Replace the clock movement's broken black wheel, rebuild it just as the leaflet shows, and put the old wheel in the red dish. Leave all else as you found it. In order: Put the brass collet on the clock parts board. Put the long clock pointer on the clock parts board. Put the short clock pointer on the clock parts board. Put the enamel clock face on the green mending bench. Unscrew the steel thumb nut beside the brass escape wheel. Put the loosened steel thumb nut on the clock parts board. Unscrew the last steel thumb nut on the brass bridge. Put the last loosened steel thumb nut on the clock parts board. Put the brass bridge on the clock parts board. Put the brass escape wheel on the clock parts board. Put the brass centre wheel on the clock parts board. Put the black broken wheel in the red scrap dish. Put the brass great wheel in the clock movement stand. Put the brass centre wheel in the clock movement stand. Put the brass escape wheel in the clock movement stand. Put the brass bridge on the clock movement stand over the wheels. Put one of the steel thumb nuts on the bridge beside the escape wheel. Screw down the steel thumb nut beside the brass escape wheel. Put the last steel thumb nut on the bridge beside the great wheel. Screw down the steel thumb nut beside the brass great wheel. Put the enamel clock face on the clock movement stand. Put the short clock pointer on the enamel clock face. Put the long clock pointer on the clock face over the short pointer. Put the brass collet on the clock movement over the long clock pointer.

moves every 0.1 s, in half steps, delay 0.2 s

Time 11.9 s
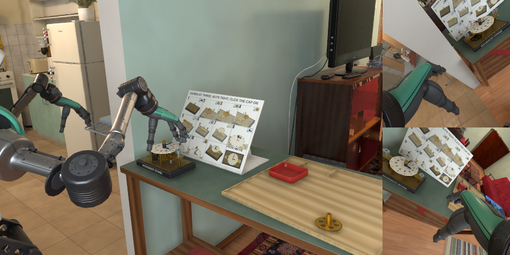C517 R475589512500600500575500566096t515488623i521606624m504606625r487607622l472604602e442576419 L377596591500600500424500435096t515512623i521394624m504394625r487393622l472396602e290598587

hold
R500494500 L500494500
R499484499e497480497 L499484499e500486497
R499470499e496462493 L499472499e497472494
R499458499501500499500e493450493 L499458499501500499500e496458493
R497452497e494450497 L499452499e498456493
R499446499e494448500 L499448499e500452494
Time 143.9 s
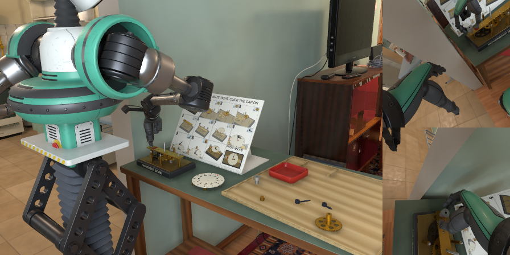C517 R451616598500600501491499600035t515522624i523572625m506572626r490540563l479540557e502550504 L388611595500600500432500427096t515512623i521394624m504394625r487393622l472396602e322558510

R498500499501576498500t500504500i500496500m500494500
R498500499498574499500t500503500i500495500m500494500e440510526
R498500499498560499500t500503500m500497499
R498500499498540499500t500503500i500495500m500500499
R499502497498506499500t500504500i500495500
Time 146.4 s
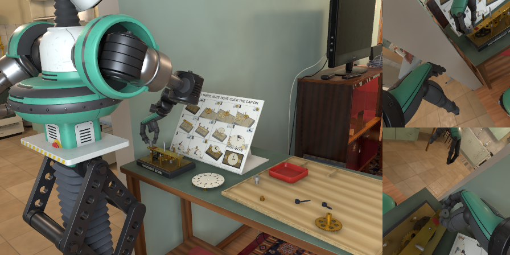C517 R452616599501600502414500551021t516530624i524566625m506566625r490541558l479541552e495547511 L388612595500600500432500427096t515512623i521394624m504394625r487393622l472396602e322557510

R497500498501570503500t499494500i500504500m500505500r500499503l500499503e525502480
R497500498501572503500e510524478
R498498499502574501500r500500502l501498503
R497498501503576499500r500500502
R499500502502576501500t500501501i500499501m500498500r500500505l500500504
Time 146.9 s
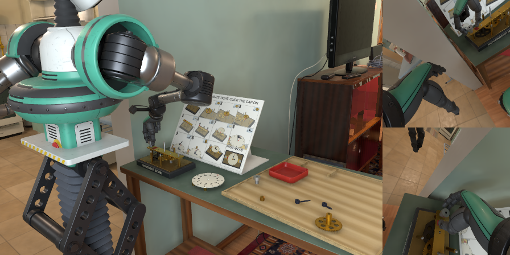C517 R451616598500600501464499593035t515522624i524572625m506573625r491540561l478539555e503546505 L388611595500600500432500427096t515512623i521394624m504394625r487393622l472396602e322557510

R499498502500576500500t500504501i499496501m500495500
R497498501500576500500t500504500i499495500m500495500
R498500499501576498500t500506500i500493500m500495500
R500500500499574497500t500505500i500493500m500495500e442514525
R498500499498560499500t500504500i500494500m500495500
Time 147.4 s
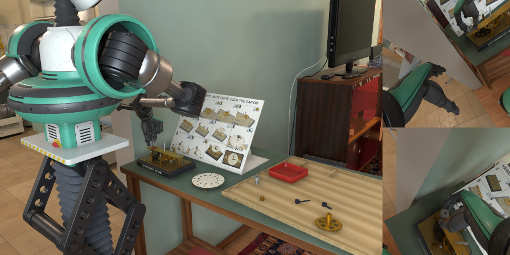C517 R451616599499600502532498595027t515526624i523568626m506568625r491540566l478539560e496554505 L388612595500600500432500427096t515512623i521394624m504394625r487393622l472396602e322557510

R499502497498542499500t500505500i500499500m500495500
R499500497498522499500t500500499i500497499m500499499
Rt501506498i499494498m500497498r500500499l500500499
R499502497500502500500t502512496i499490497m500493497r500500497l501500497
R499500497t502516496i498489497m499491497
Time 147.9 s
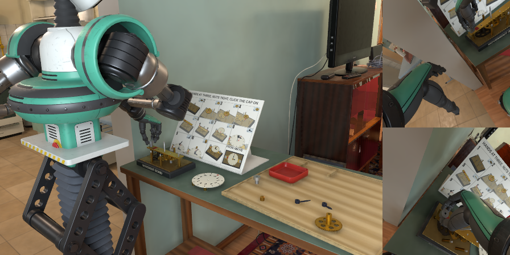C517 R451616599500600502567498574019t515529624i524564626m506564626r491540566l478539560e485557510 L387612595500600500432500427096t515512623i521394624m504394625r487393622l472396602e322557510

Rt502516495r500500497l501501497
R499500497498498499500i498489497r500500497l501500498
R501500498498482499500l500500498
R501502498498462499500r500500497l500500498
R503502499497434501500e557484480
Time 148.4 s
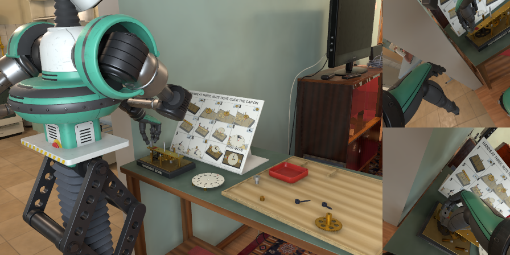C517 R451616599501600502566498575016t515532624i524563626m506563625r491540562l479540555e485557510 L387612595500600500432500427096t515512623i521394624m504394625r487393622l472396602e322557510

R503502499497408501500r499500497l500501498
R503502499499396502500e568468477
R501502498499396502500
R501502498500408500500t499514495i497489496r500501499l500501498
R503500499500422500500
